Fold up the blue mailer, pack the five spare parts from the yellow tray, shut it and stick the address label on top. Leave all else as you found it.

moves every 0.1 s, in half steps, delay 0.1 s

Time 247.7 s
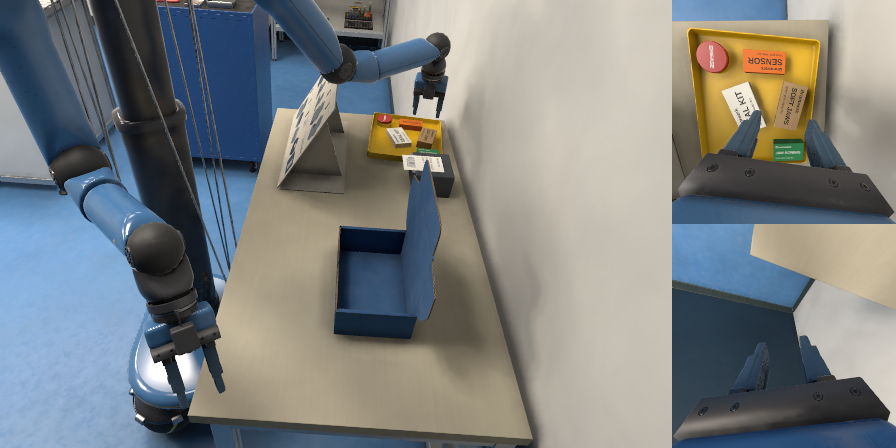C542 R460659331528582450588500548044e390622420 L584673577508597522596498471062e508610528

L510558487
hold
L501500498
L499500497501502498500
hold
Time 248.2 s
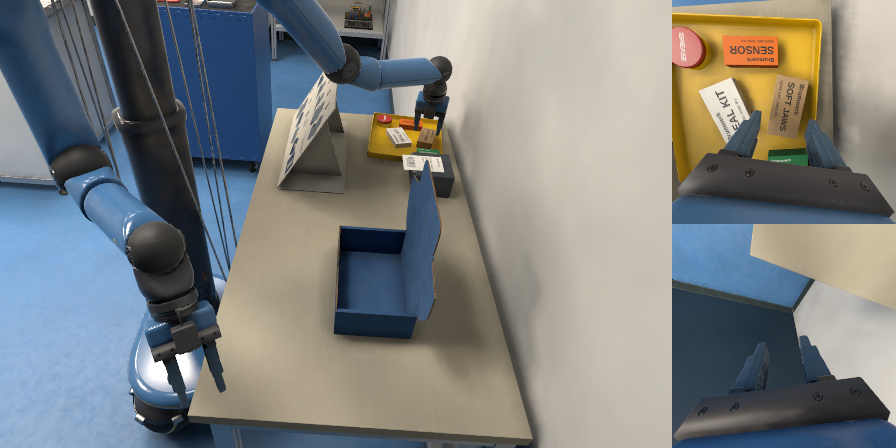C542 R460659331528582450587500548044e390622420 L585681576508597524595500469062e509610527

hold
L500500500
hold
L500514500
L504538498
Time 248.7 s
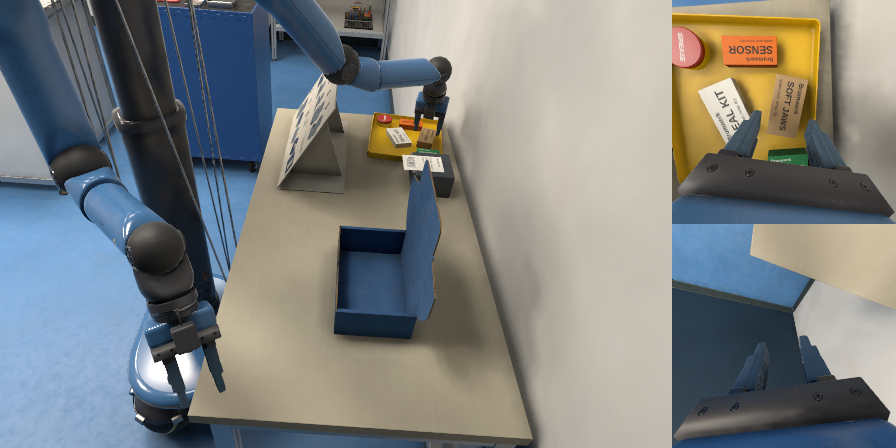C542 R460659331528582450587500548044e390622420 L585682576509597524595500469062e510610527

L507550497
L504544498
L501530498
hold
hold
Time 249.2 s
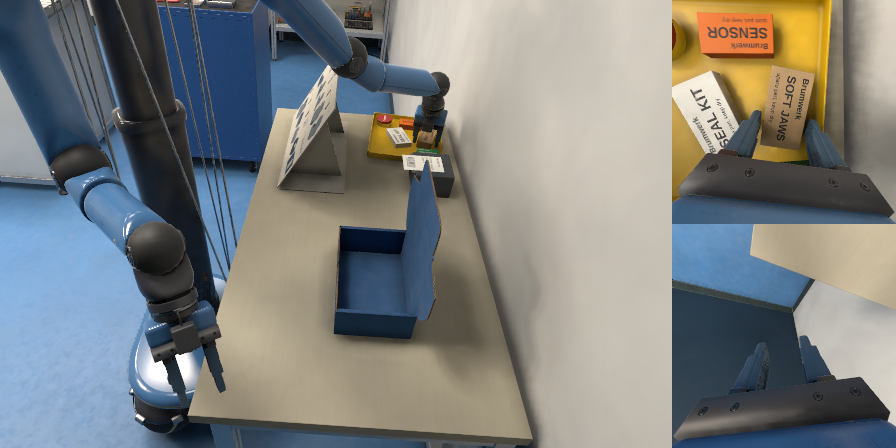C542 R460659331528582450587500548044e390622420 L586692575508597524595500469062e514606529

hold
hold
L499500502
L499500502500500500460
L500500500500500500460
L500500500500500500460
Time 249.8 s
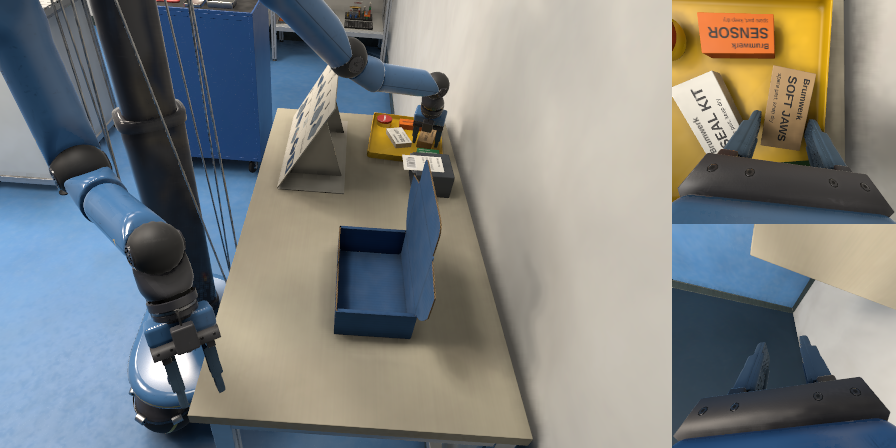C542 R460659331528582450587500548044e390622420 L586691575509597524595499469062e514606529

hold
L500498500500500500460
L500498500500500500490
L500492500500500500490
L498456503497500498490
L495416509492502497500
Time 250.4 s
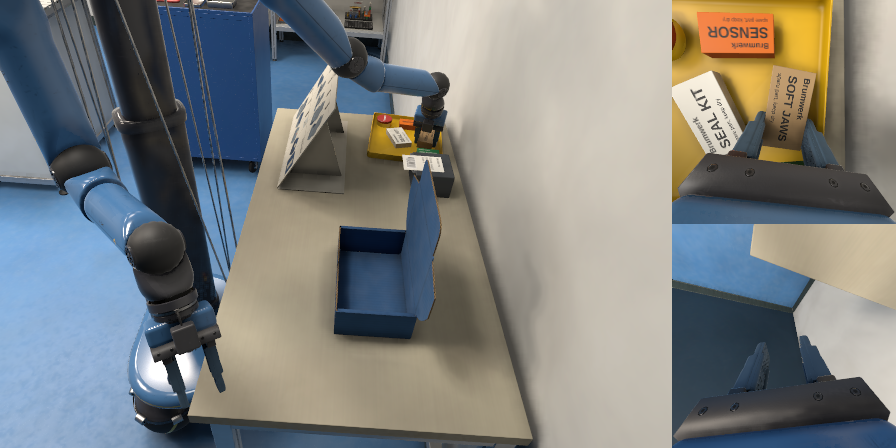C542 R460659331528582450588500548044e390622420 L586690575508597524595499469049e512608528

L488390516486504496500
L481376523479504492500
L474372526475504487500
L469374523476506485500
L463376517478510482500
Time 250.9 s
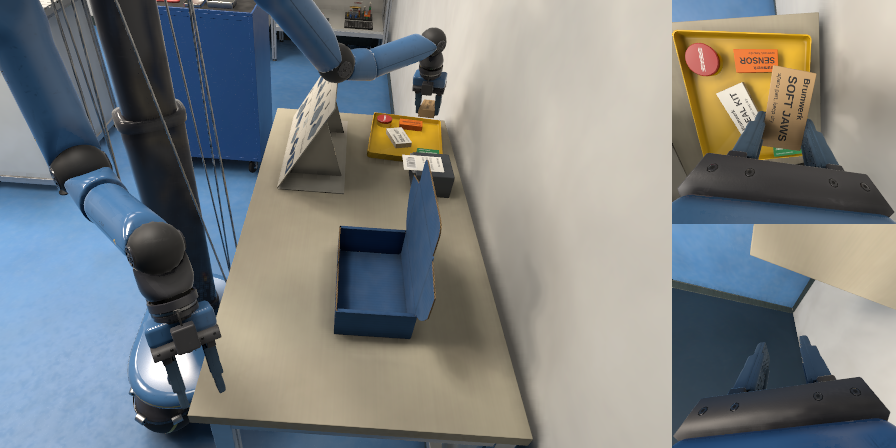C542 R460659331528582450587500548044e390622420 L581659580517598507593486467049e504611533

L457376509481510477500
L446380492487510471500
L439390474492510467500
L436416444500508469500
L436446413505506473500
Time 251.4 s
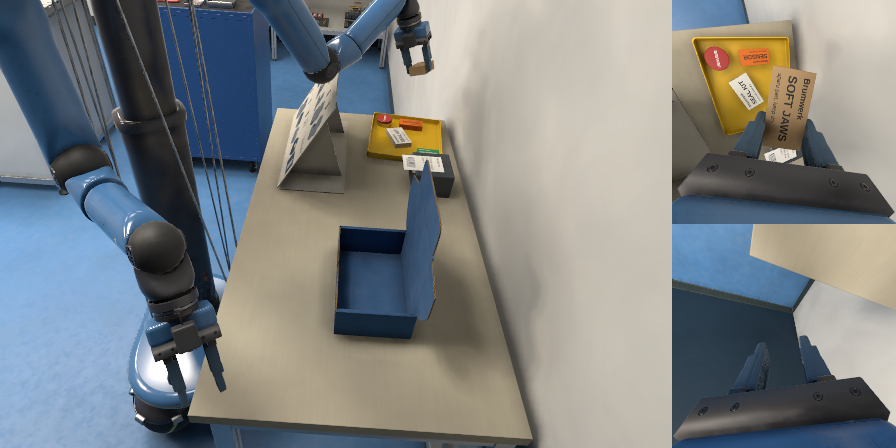C542 R460659332528582450587500548044e390622420 L568628578542591493583459461049e491618533

L445484391508506484500
L456512381507506497500
L465530377506504506500
L470540378505506510500
L472546379503508514500
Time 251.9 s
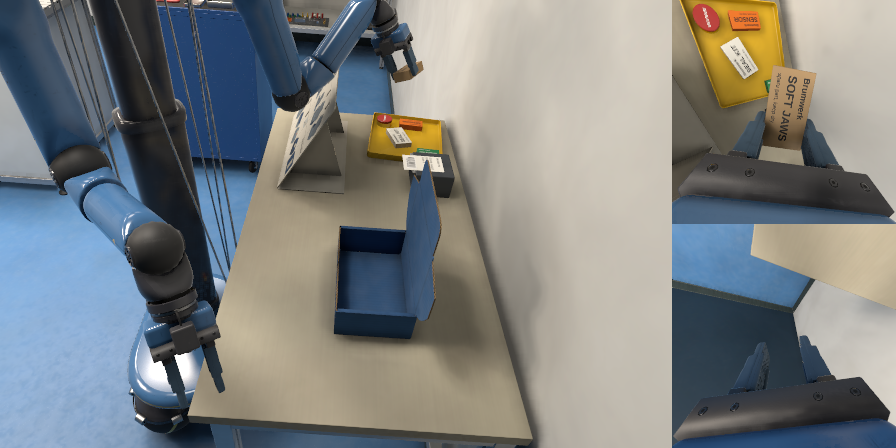C542 R460659331528582450588500548044e390622420 L555628547547588498578457455049e474628512

L472548382502506515500
L472550382504508517500
L473550380503510518500
L472550382503510518500
L471552383503510518500
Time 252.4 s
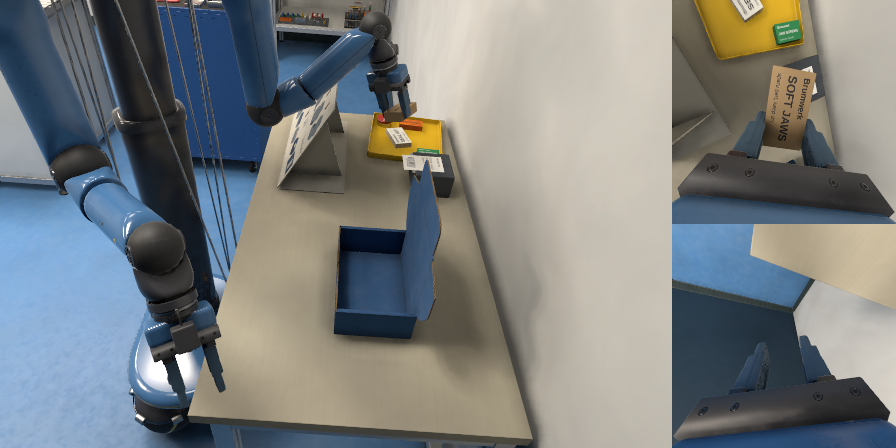C542 R460659331528582450588500548044e390622420 L548642514532595498580472448049e462630503

L469552382503512518500
L467550383504512517500
L464546384504514517500
L462544382504514517500
L461540381505516515500
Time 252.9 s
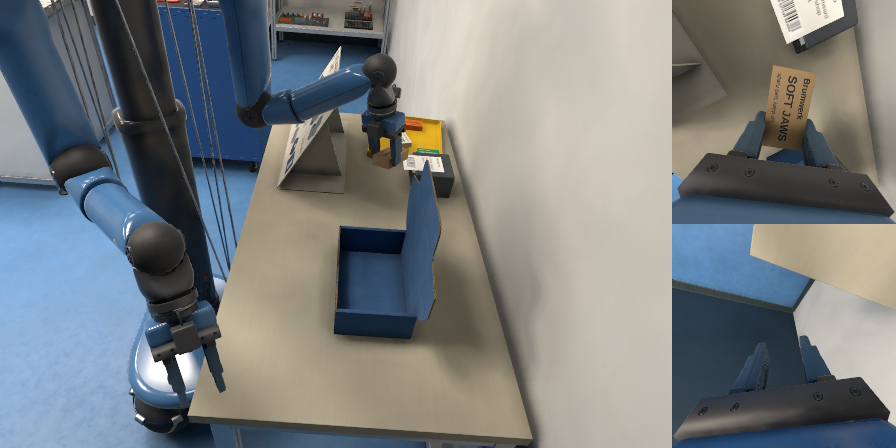C542 R460659331528582450588500548044e390622420 L539657482516599500577488437049e459630502

L458536382506518513500
L462530380506522509500
L465526377509526505500
L474520375509530501500
L485516373508536495500
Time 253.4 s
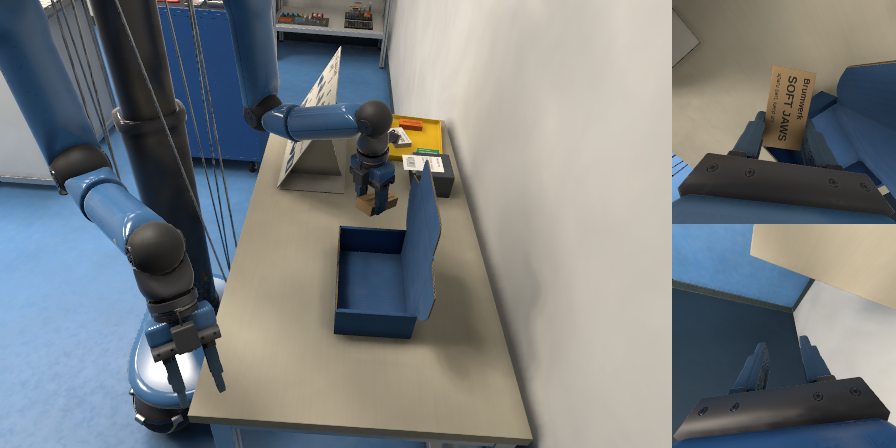C542 R460659331528582450588500548044e390622420 L529666449508599506563500422049e467629494

L496516370505544491500
L503520370503548488500
L506528369501554487500
L507536375500558488500
L507556394500554488500
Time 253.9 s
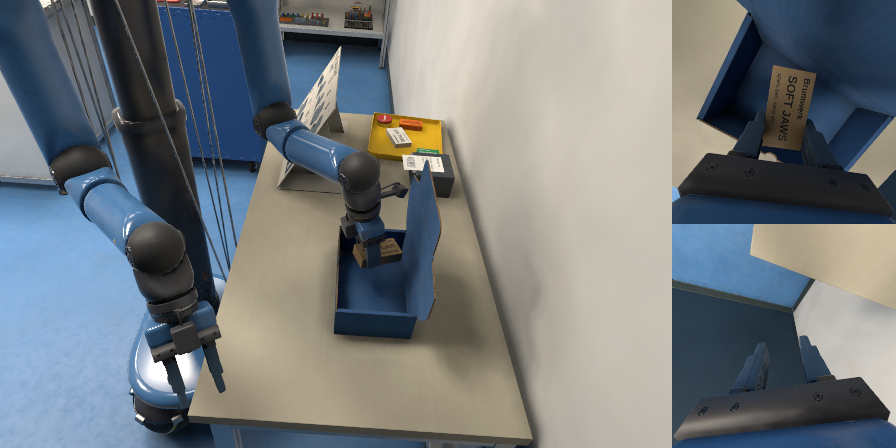C542 R460659331528582450588500548044e390622420 L528674414521598505523500403049e474624476

L506574419499544490500
L504574455499526494500
L501560487
L502534501
hold
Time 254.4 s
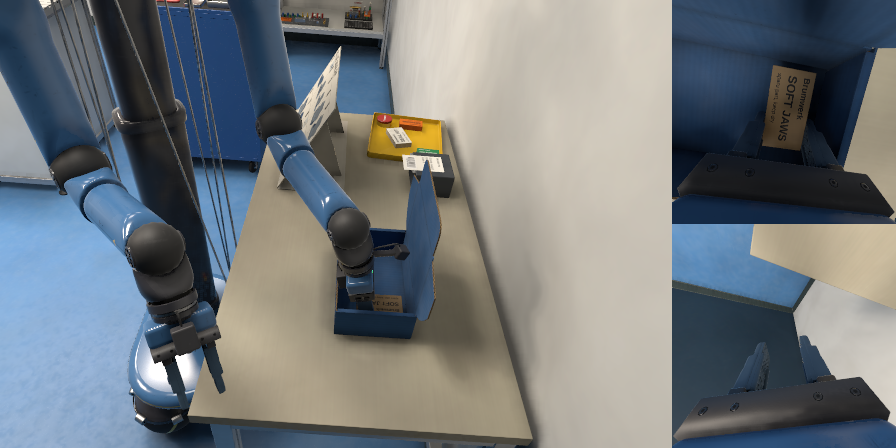C542 R460659331528582450588500548044e390622420 L529692399526596499496500400049e476622469

hold
hold
L500500500500500500510
L500500500500500500509
hold
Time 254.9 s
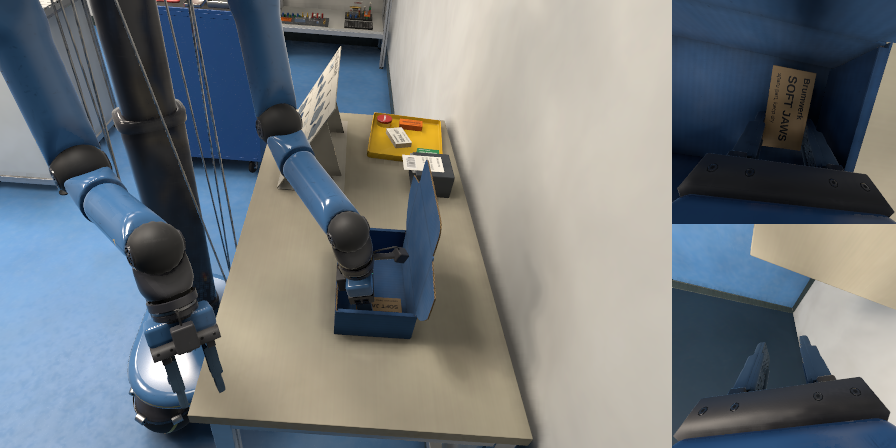C542 R460659331528582450587500548044e390622420 L529692399526597499497500400049e476622469

hold
L501492503500498500500
L502448513500494500500
L503404530498490499500
L506406570498478499500
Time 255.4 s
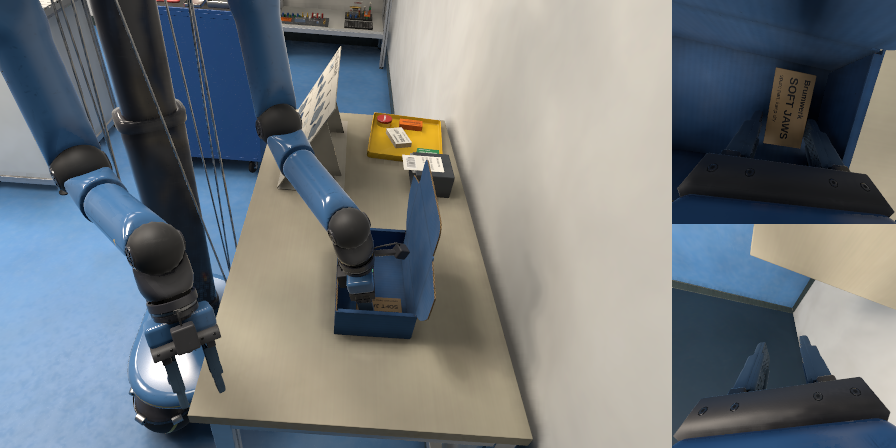C542 R460659331528582450587500548044e390622420 L530684401526596499500499400058e475623472

L510428605499466497500
L513446623499460497500
L514458629497458498500
L515462632497460498500
L515464632499462497500
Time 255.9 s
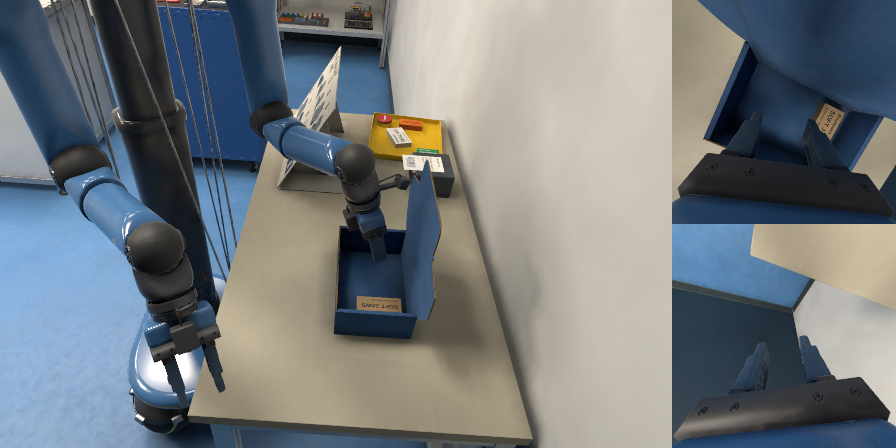C542 R460659332528582450587500548044e390622420 L533667431528596505532495405058e467629491

L518464631501462498500
L519464632501462498500
L520462630500464496500
L520462630500464496500
L519462632500466496500
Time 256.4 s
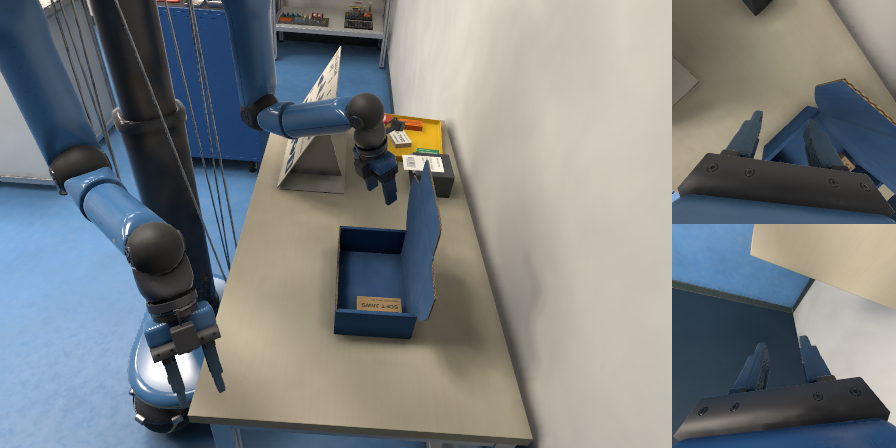C542 R460659331528582450587500548044e390622420 L538657466527595513562492422058e460630501

L519462629501468494500
L516460630501468494500
L516460630501468494500
L516460630503468492500
L515458632504470490500
